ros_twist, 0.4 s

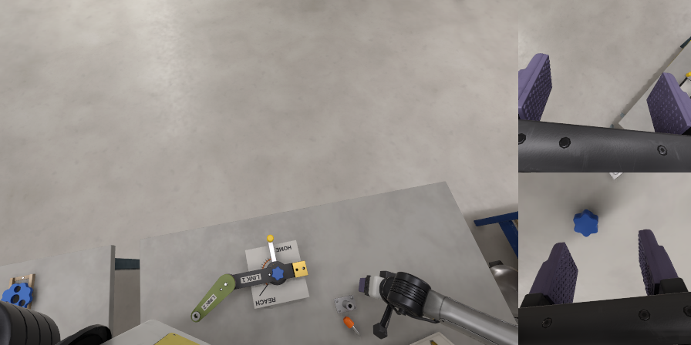R 268 -326 111, -3 0 -100, -6 100 0, 60. L 282 450 787, 76 -19 -62, -40 -89 -21, 94. Base. Head 20 69. Camera 212 19 898, 34 12 -93, 34 -94 0

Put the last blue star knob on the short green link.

right_twist: {linear: {x: 0.022, y: -0.053, z: -0.110}, angular: {x: 0.01, y: -0.04, z: 0.03}}
right_gripper: {position: 0.060}
left_twist: {linear: {x: 0.000, y: 0.000, z: 0.000}, angular: {x: 0.00, y: 0.00, z: 0.00}}
left_gripper: {position: 0.094}
cmd_vel: {linear: {x: 0.000, y: 0.000}, angular: {z: 0.000}}
head: {pan: 0.00, tilt: 0.00}
